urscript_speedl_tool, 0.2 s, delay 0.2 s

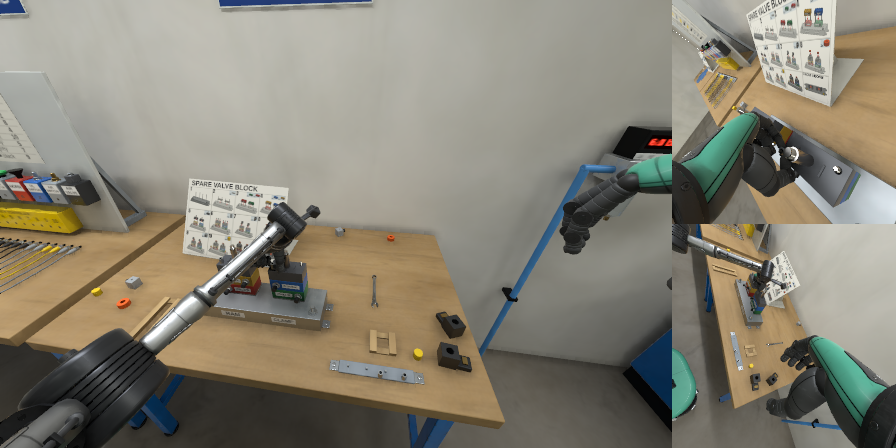R 301 156 190, 0 100 -1, -60 1 80, 62, tips 15 8 124, 21 85 125, 4 85 125, -13 85 122, -28 88 109. L -171 441 486, 1 100 0, 80 -1 -59, 3, tips 17 -33 106, 18 -60 108, 6 -43 74, -10 -41 66, -21 -39 60. Base. Camera 601, 0 52 85, 100 -1 0

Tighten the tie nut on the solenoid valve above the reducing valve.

speedl(in_tool([0.000, 0.000, 0.000, 0.00, 0.00, 0.00]), a=5) # right
rq_move(90) # right
set_thumb([0.000, 0.000, 0.000]) # right
set_index([0.000, 0.000, 0.000]) # right
set_middle([0.000, 0.000, 0.000]) # right
set_ring([0.000, 0.000, 0.000]) # right
set_little([0.000, 0.000, 0.000]) # right
speedl(in_tool([-0.002, 0.000, 0.002, -0.02, 0.01, -0.01]), a=5) # left
rq_move(255) # left
set_thumb([0.000, -0.006, 0.000]) # left
set_index([-0.003, -0.018, 0.000]) # left
set_middle([0.000, 0.000, 0.000]) # left
set_ring([0.000, 0.000, 0.000]) # left
set_little([0.000, 0.000, 0.000]) # left
set_base([0.000, 0.000, 0.00])
